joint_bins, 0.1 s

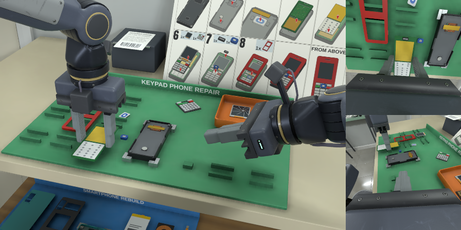R joints 3 53 30 80 25 55 80, 494 107 60, -21 86 -45, 97 24 0, 0. L joints 10 8 6 111 -24 61 31, 380 291 33, 0 0 -100, 41 -91 0, 47. Torso joints 405. Camera -16 -212 468, 66 53 -52, 64 -77 2

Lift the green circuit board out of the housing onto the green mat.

128 128 128 128 128 128 128 2 128 128 128 128 128 128 128 95 128
